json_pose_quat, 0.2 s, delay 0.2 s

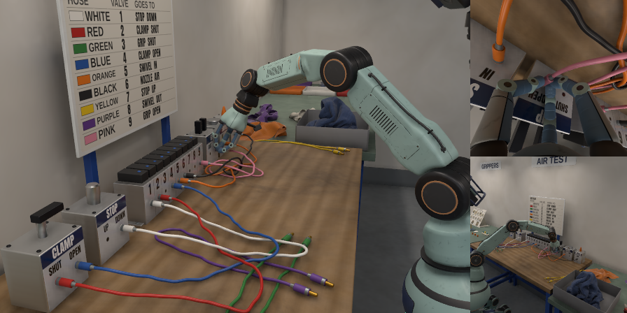R 631 -302 54, 48 5 -87, -10 100 0, 4, tips 0 -16 144, 7 6 146, -2 5 144. Base. Camera 181 1003 461, 28 -91 -30, -96 -29 -1
{"arm": {"position": [0.631, -0.302, 0.054], "rotation": [0.251, -0.046, 0.967, 0.012], "gripper": 0.004, "thumb": [0.000, -0.016, 0.144], "index": [0.007, 0.006, 0.146], "middle": [-0.002, 0.005, 0.144]}, "base": [0.000, 0.000, 0.000]}

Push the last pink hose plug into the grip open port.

{"arm": {"position": [0.634, -0.301, 0.052], "rotation": [0.253, -0.046, 0.966, 0.012], "gripper": 0.009, "thumb": [0.000, -0.003, 0.137], "index": [-0.014, -0.008, 0.129], "middle": [0.014, -0.008, 0.130]}, "base": [0.000, 0.000, 0.001]}
